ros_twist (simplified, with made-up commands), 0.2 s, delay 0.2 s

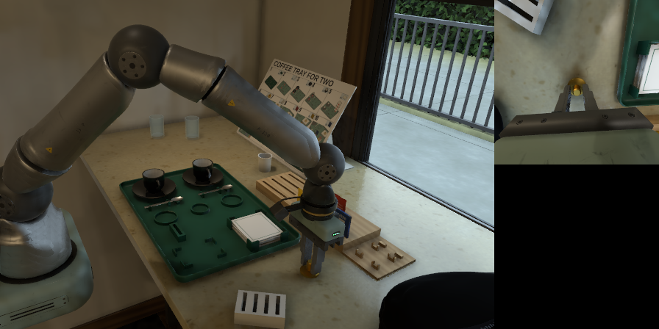R 517 -327 23, 0 0 -100, 0 100 0, 22. Base. Camera 39 -835 566, 48 77 -43, 86 -51 3

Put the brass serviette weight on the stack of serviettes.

twist: {linear: {x: -0.006, y: 0.004, z: 0.046}, angular: {x: 0.00, y: 0.00, z: 0.00}}
gripper: {position: 0.010}
cmd_vel: {linear: {x: 0.000, y: 0.000}, angular: {z: 0.00}}
